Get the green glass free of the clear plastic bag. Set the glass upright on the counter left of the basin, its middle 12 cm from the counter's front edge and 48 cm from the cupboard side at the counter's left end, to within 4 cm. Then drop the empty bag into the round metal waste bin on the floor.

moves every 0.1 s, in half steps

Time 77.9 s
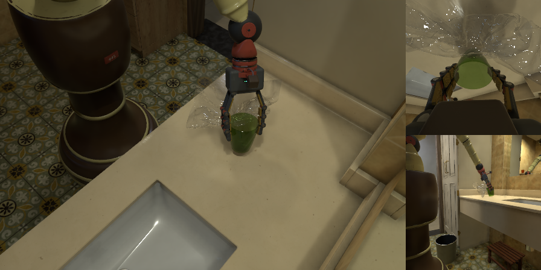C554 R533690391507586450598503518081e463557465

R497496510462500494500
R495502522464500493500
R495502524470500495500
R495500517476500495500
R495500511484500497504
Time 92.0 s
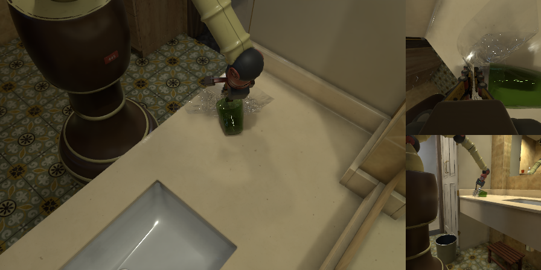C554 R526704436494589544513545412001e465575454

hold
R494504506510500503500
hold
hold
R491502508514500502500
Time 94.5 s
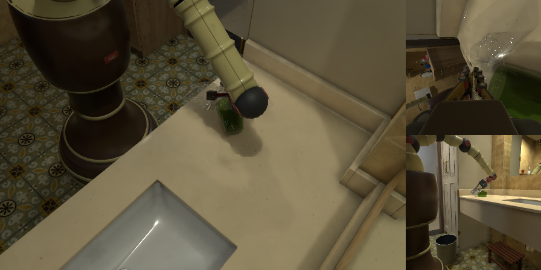C554 R525697442488559580508581441001e468594443

R491494508526500504500
R493494508526500504500
R494494506524500503500
R492498504518500503500
hold
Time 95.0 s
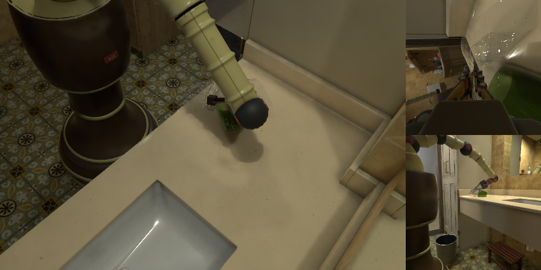C554 R525694443486548586506587452001e469601440

hold
hold
R495500503
R494496505
R494492506
R492486506
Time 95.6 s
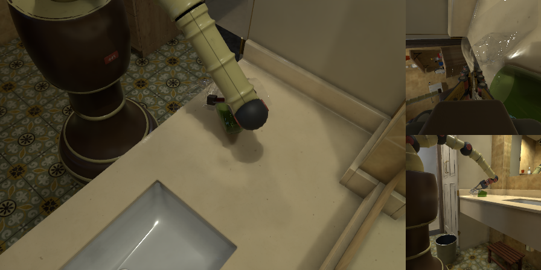C554 R524694443486547587506588454001e469601440

R494478505500500500500
R494470505492498498500
R496458505485498495500
R497450503479496493500
R499442496476494490500
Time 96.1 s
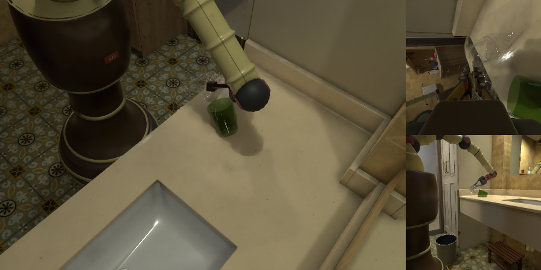C554 R524685444487557581510582444001e467588443

R499438489472492489500
R500438485471492487500
R498442485473492487500
R498448485476492490500
R500456487480492492500
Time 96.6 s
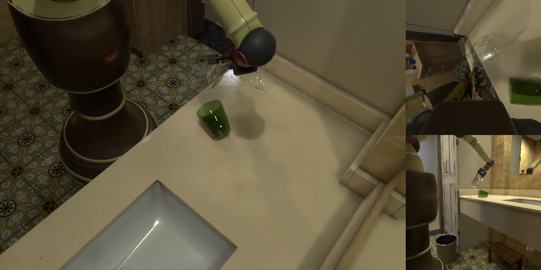C554 R524672441489574566521567429001e462566452

R500468492485494493500
R499478496489496495500
hold
R496492499498500499500
hold
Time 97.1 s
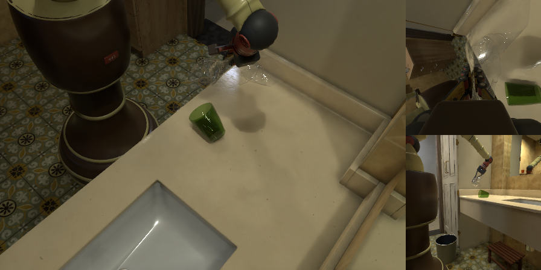C554 R525667440490580559526560424001e460560455

hold
hold
hold
hold
hold
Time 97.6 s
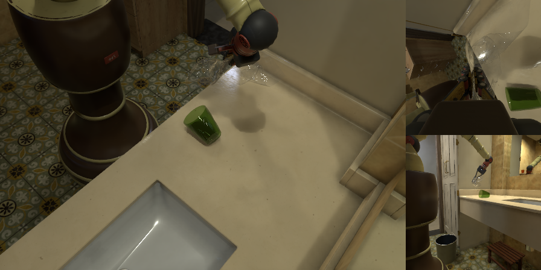C554 R525667440490580559526560424001e460560455

hold
hold
hold
hold
hold
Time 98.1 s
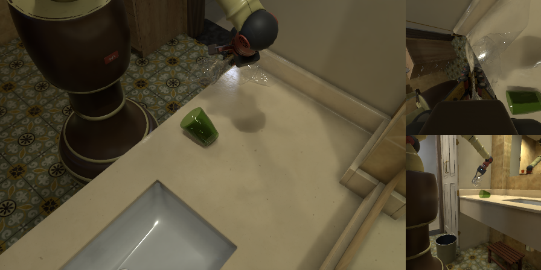C554 R525667440490580559526560424001e460560455

hold
hold
hold
hold
hold
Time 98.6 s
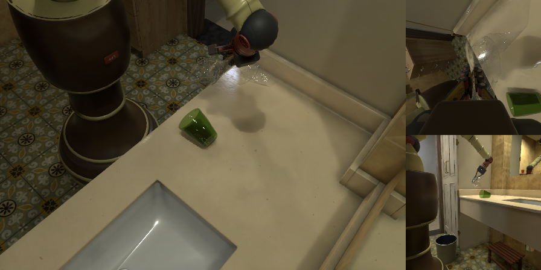C554 R525667440490580559526560424001e460560455

hold
hold
R505498497497504501500
R513500492493508502500
R525500487489512503500
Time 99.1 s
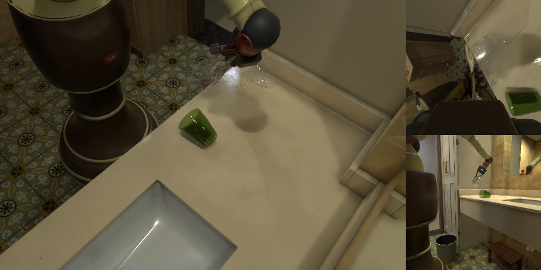C554 R526668439491581558523558422001e460560456

R533502483484518503500
R539502481482522505500
R544504478480524504500
R549506477477526506500
R549506476475528505500
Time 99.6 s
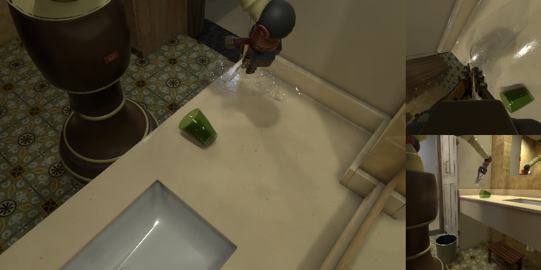C554 R538670434496589545504545411001e464561458

R548504475475528505500
R547504477477526506500
R547504477477526506500
R548506475477526506500
R546510474477526506500
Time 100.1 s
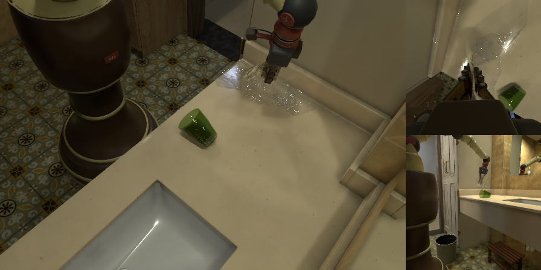C554 R553673426499597524477523406001e469564461

R543520476477526506500
R540538479476526503500
R535558482479524502500
R523572486481520500500
R514578488484516499500
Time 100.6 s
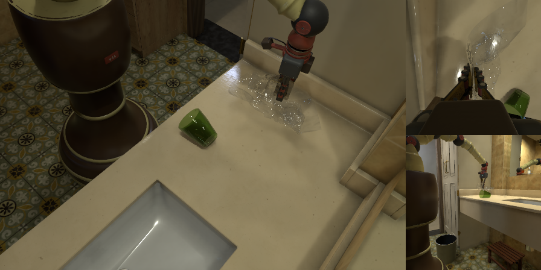C554 R562685421499600508458507410001e477574463

R505576491488510498500
R501566496490508497500
R501548498494506498500
R498532499496504499540
R496514499498502499540
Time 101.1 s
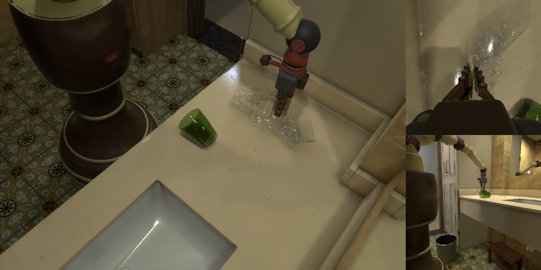C554 R564701420500600500451500413001e480583463

R494504500498500499540
R496496501500500500540
R497496501500500500540
R498496499500500500540
R496496501500500500536
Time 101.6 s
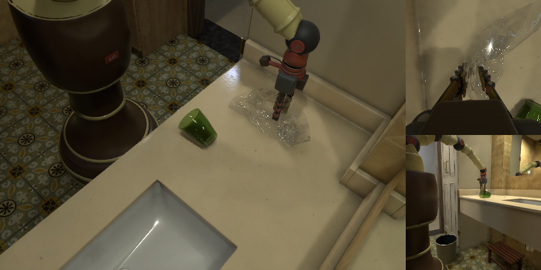C554 R564702420499600500451500413031e481584463

R496496501
hold
hold
hold
hold
R496494499501500498530
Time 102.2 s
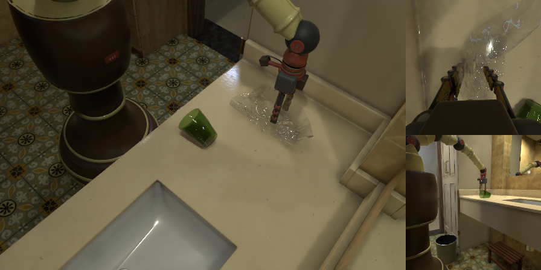C554 R564702420499600500451500413054e481583463

R496482499
R498464499
R497442501
R497424501
R496406501
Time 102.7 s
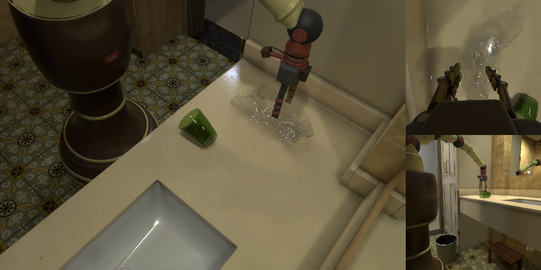C554 R564691420501600500451500413069e478576464

R492394498499502502536
R483390495499504502500
R471394493500506500500
R465408491502506501500
R465426491502506501500
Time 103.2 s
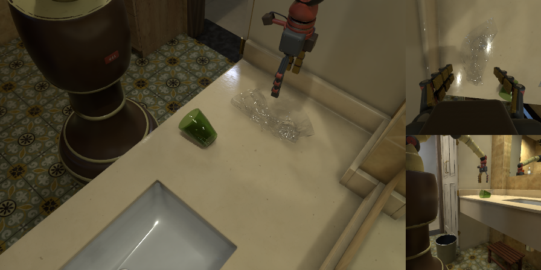C554 R559665419501600500448500414105e471560466

R473450494501506503500
R480466496
R488482498500502500500
R494490498500502500500
hold
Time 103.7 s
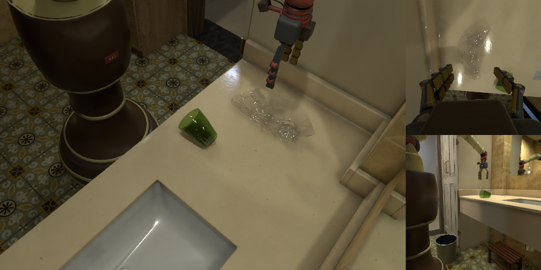C554 R555658418500600500445500416105e468555467

hold
R484500499498500499500
R468504496497502497500
R448506492495504494500
R432508489492506493500
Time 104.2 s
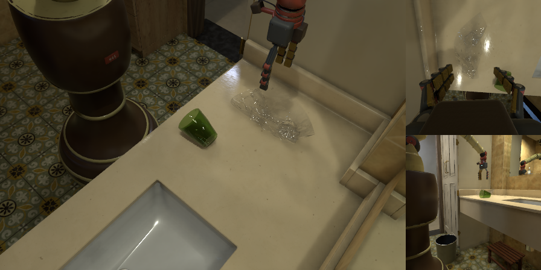C554 R550659417502600498444499417105e463551468

R416512487490508493500
R404516485488508492500
R398520483488510492500
R398526485488510492500
R400532486488510492500
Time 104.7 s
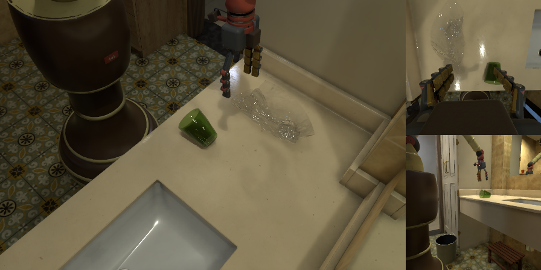C554 R525665413509599487437496422105e446539472

R402538486486510491500
R408544486486510491500
R414548488488508492500
R427546492489508495500
R441540494491506495500
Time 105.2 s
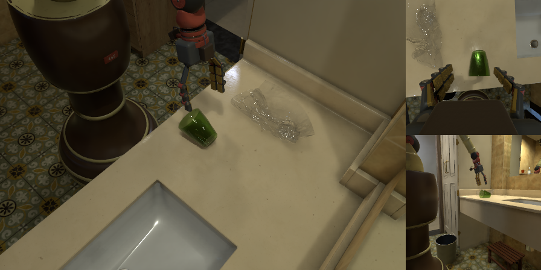C554 R503677409516596475430492429105e435537474

R458528495493504496500
R471518497494504498500
R485506500
hold
R498496499
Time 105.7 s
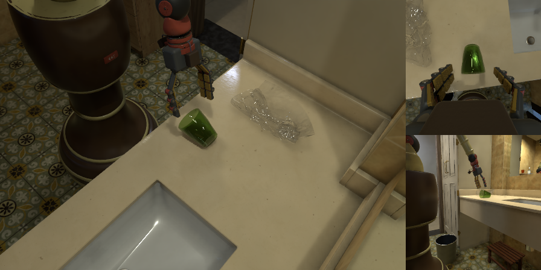C554 R496682409517594471429491431105e433538474

hold
R498500499
R499510497
R500522494501500498500
R500532492
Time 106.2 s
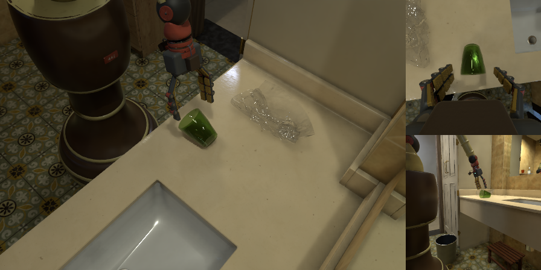C554 R497686408517594471428491431105e434540473

R501536490
R501540490
R501540490500498500500
R501538490
R500536492
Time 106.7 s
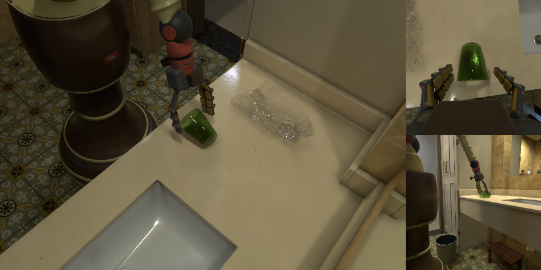C554 R498697405517594471429491430105e439548468

R500532494
R500526494
R499512496
hold
hold
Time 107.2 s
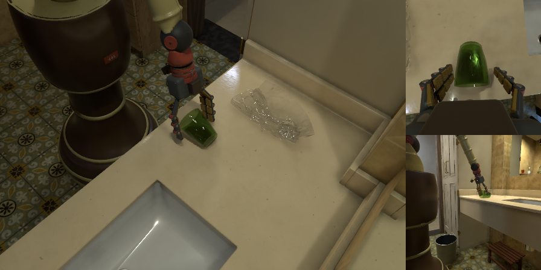C554 R498702404517594471429491430105e440552465

R497496501501500498466
R497498501
R498498499500500500500
hold
hold
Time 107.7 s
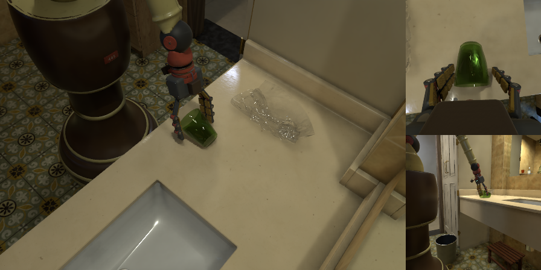C554 R498702404517594471429492430093e440552465

hold
hold
hold
hold
hold
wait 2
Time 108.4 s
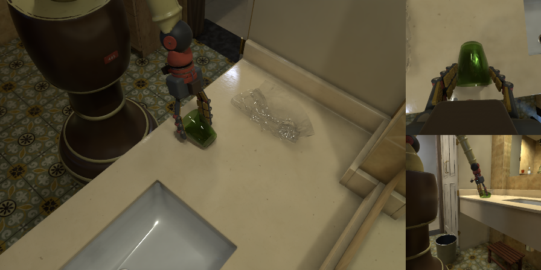C554 R498702404517594471429492430080e440552465

R497482501
R497466501
R498440499500500500500
R496426499501498504500
R494426492504492514500
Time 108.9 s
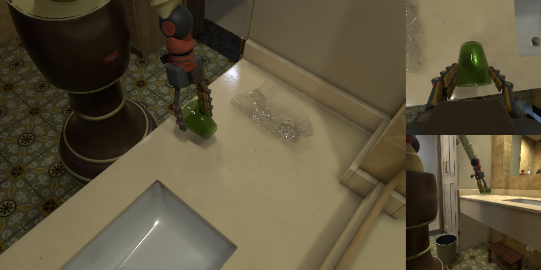C554 R498692404516594472430491430079e438545468

R493440487507486523500
R493466483508482528500
R491486482508482530500
R488494484508482530500
R490494484508482530500
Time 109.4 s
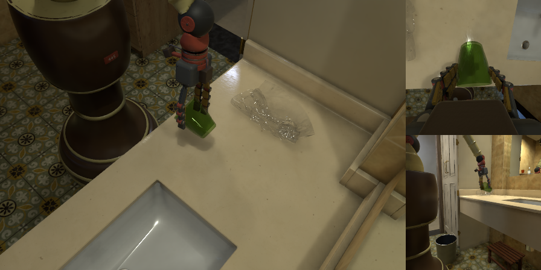C554 R496684400494598480447480418079e442543464

R490494486508482530500
R490494486508482530500
R490494486506480529500
R490496486506480529500
R490496486508482530500
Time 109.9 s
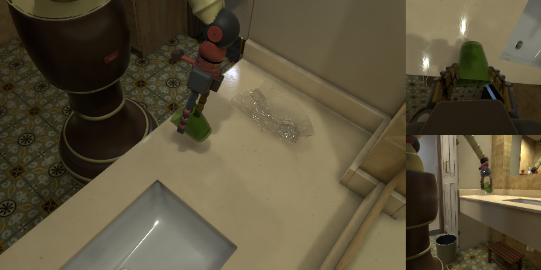C554 R494684396473595484466475409079e451550459

R490494484508482530500
R490494484508482530500
R490494486508482530500
R490494486506480529500
R490494486506480529500
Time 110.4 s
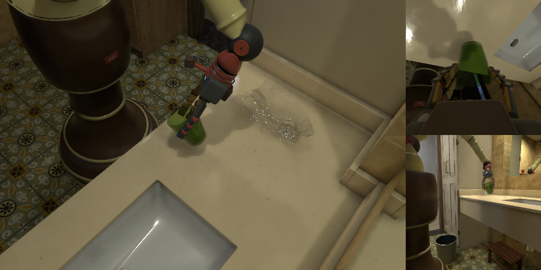C554 R492683392449584484492477403079e460560455

R490494486508482530500
R490494486508482530500
R490496484508482530500
R490494484506480529500
R488494484506480529500
